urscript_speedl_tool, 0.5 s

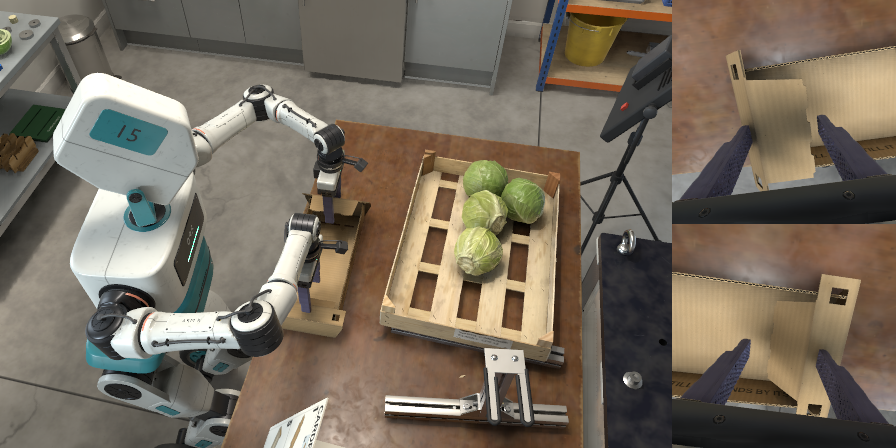R -111 1335 851, -1 100 -3, -22 -3 -97, 83. L -54 1309 1120, 0 100 1, -21 1 -98, 83. Base. Camera 2170, -3 78 63, 100 4 0

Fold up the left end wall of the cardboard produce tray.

speedl(in_tool([0.000, 0.000, 0.000, 0.00, 0.00, 0.00]), a=5) # right
rq_move(91) # right
speedl(in_tool([0.000, 0.024, 0.043, 0.00, 0.00, 0.00]), a=5) # left
rq_move(92) # left
set_base([0.000, 0.000, 0.000])
